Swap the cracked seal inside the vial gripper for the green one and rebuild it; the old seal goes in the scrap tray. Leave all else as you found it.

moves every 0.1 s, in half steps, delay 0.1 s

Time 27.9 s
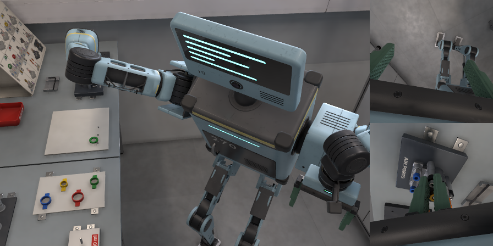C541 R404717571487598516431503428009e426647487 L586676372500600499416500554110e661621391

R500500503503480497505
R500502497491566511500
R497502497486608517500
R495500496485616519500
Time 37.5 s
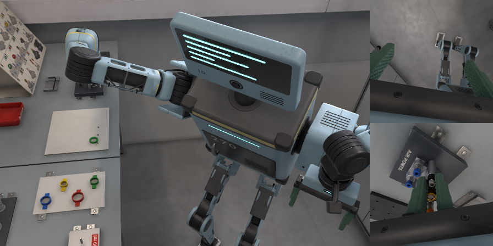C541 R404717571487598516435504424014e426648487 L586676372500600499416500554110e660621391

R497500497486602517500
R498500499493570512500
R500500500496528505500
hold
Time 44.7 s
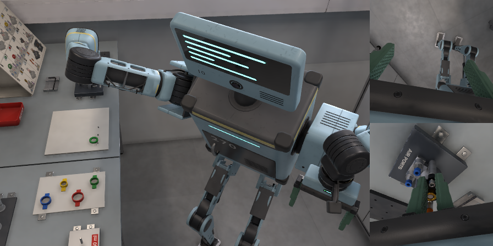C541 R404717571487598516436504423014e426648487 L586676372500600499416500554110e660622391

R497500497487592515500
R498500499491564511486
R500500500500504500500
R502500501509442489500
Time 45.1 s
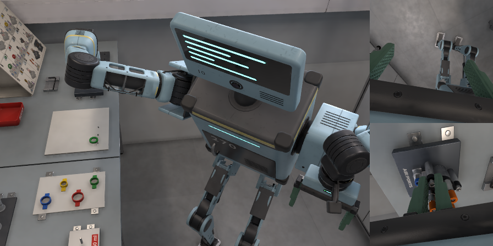C541 R403716570487598516403490480010e425651485 L586676372500600499416500554110e660622391

R503500503513410485500
R503500503513404485500
R503500503513404485500e506478508
R502500504513410485500
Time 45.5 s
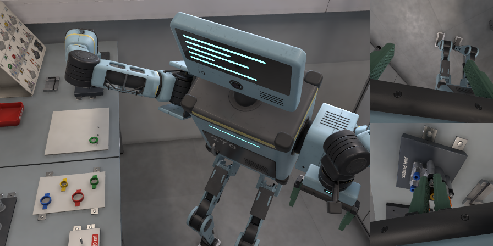C541 R404716571487598516428502431009e426649486 L586676372500600499416500554110e660622391

R500498503509440489500
hold
hold
hold
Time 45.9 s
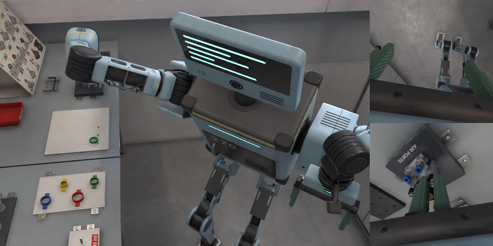C541 R404716571487598516465510407009e427646487 L586676372500600499416500554110e660622391

hold
R500500500500500500514
R500500500500500500505
hold
hold
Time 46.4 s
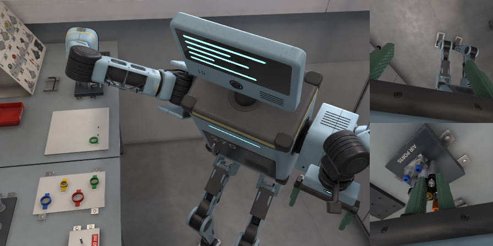C541 R404716571487598516465510407014e426646487 L586676372500600499416500554110e660622391

R500500500500504500500
R498500499495542506500
R497502497490586515500
R497502497486608520500
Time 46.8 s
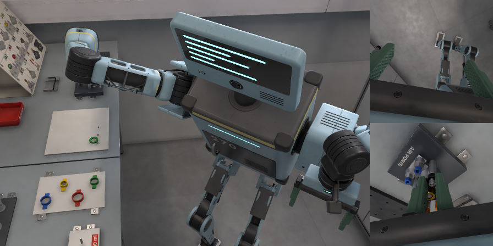C541 R404716571487598516445507417014e426647487 L586676372500600499416500554110e660622391

R497500497485612519500
R497500497487594515500
R498500499491566511486
R500500500499504502500
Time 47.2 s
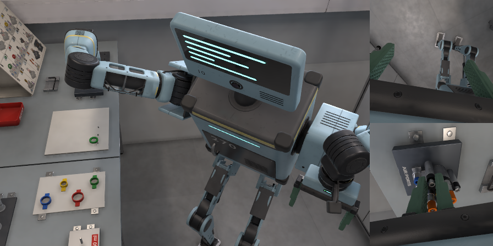C541 R403716571487598517403491476014e425651485 L586676372500600499416500554110e660622391

R502500501508440491500
R503500503513410485500
R503500503514404483500
R503500503513404485500e506478508
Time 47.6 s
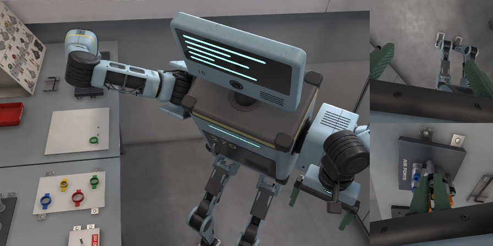C541 R403716571487598517422500438009e425650486 L586676372500600499416500554110e660622391

R503500503513410485514
R500500503509442489505
R500500500504478495500
hold
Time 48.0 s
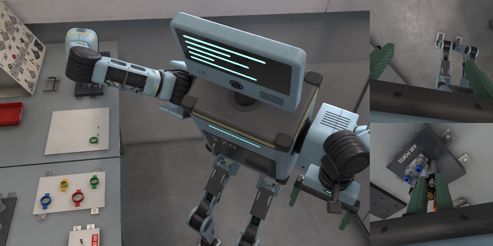C541 R404716571487598517464511407014e426647487 L586676372500600499416500554110e660622391

R500500500499506502500
R498500499494542508500
R497500497489586514500
R497502497485608519500
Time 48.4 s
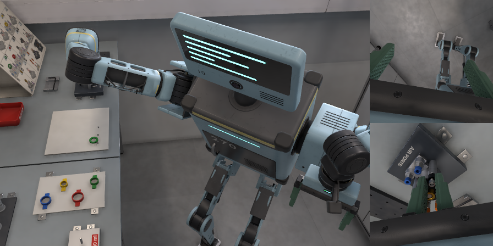C541 R404716571487598516445507417014e426647487 L586676372500600499416500554110e660622391

R497502497485610519500
R497500497487594515500
R498498499491566511486
R500500500499504502500
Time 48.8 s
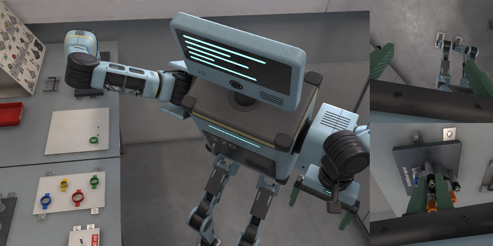C541 R403716571487598516403491476014e425651485 L586676372500600499416500554110e660622391

R502500501508440491500
R503500503513410485500
R503500503514404483500e506480505
R503500503513404485500
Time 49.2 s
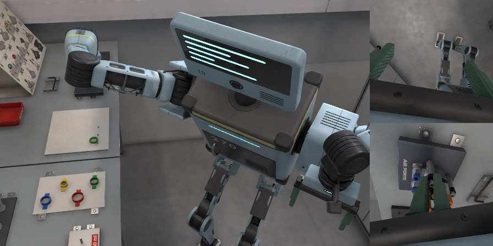C541 R404716571487598516422500438008e425650486 L586676372500600499416500554110e660622391

R500500503511410486500
R500498503509440489500
R499496502
R500496500
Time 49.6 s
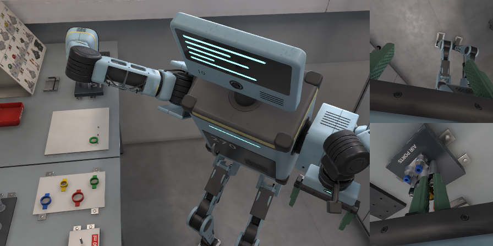C541 R404716571487598516464510407008e426647487 L586676372500600499416500554110e660622391

hold
hold
hold
R500496500
hold
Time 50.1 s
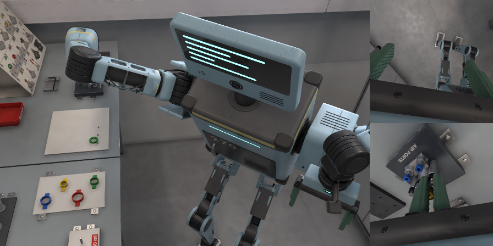C541 R404716571487598516464510407008e427646487 L586676372500600499416500554110e660622391

hold
hold
hold
R500504500
R500506500
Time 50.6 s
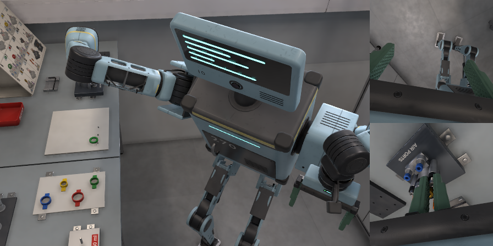C541 R404716571487598516464511407008e427646487 L586676372500600499416500554110e660622391

hold
hold
hold
R500498500
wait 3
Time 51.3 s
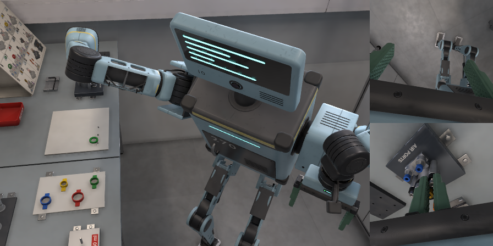C541 R404716571487598516464511407008e426646487 L586676372500600499416500554110e660622391

R500500500
R500502500500500500514
R500504500500500500505
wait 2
R500500500499506502487
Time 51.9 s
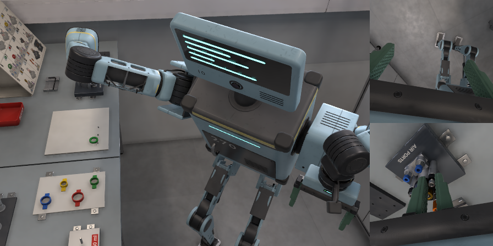C541 R404716571487598516464511407013e426647487 L586676372500600499416500554110e660622391

R498500499495538506500
R498502499490572512500
R497502497489590514500
R497502497487594515500
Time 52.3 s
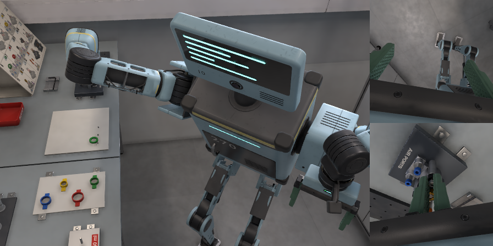C541 R404716571487598516440505420009e426648487 L586676372500600499416500554110e660622391

R497500497487594515500
R497500497487588515515
R498500499492554509505
R500500500499512502500
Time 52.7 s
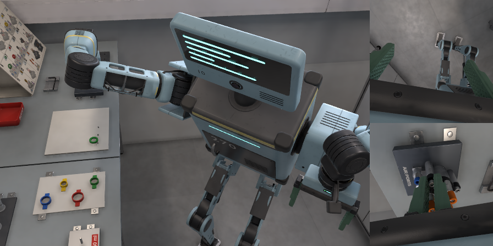C541 R403716570487598516403491477017e425652485 L586676372500600499416500554110e660622391

R502500501505456494500
R502500501511410486500
R503500503515390481500
R503500503515390481500e506478505
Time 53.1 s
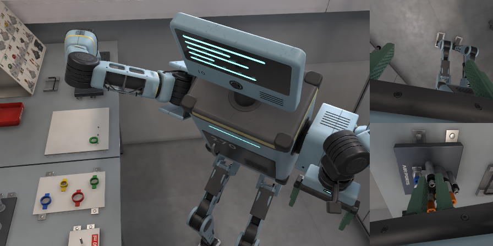C541 R403717571487598516412496453014e425651486 L586676372500600499416500554110e660622391

R503500503513408485500
R502498501508440491487
R500500500499504502500
R498500499491564511500
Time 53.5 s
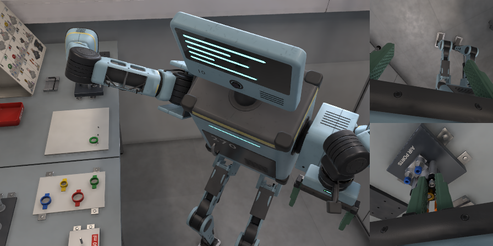C541 R404716571487598516460510409013e426647487 L586676372500600499416500554110e660621391

R497502497489590514500
R497502497487596515500
R497502497486596517500
R496500499487588515515
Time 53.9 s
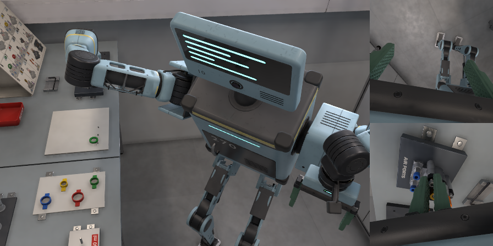C541 R403716571487598516416498446009e425650486 L586676372500600499416500554110e660621391

R497500500492554509505
R500500500497520503500
R500500500
R500500500501492498486
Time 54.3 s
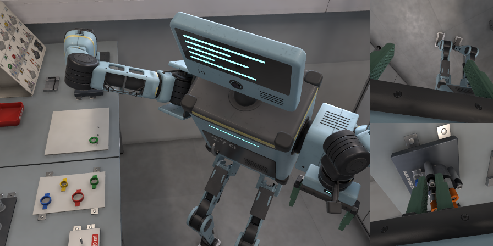C541 R403716571487598516402489486014e425652485 L586676372500600499416500554110e660621391

R500500500505460494500
R502500501510426488500
R503500503513408485500
R503500503513406485500
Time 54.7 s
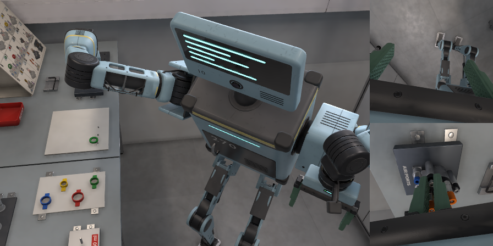C541 R403716571487598516409495458009e425651486 L586676372500600499416500554110e660621391

R503500503513406485500e506478508
R502500504511414486514
R500500503508446491505
hold
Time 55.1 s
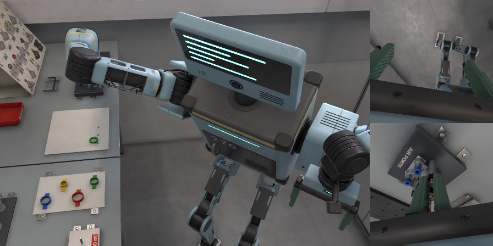C541 R404716571487598516457509410014e426647487 L586676372500600499416500554110e660621391

hold
R500500500499508502500
R500500497494548508500
R500500497489590514500
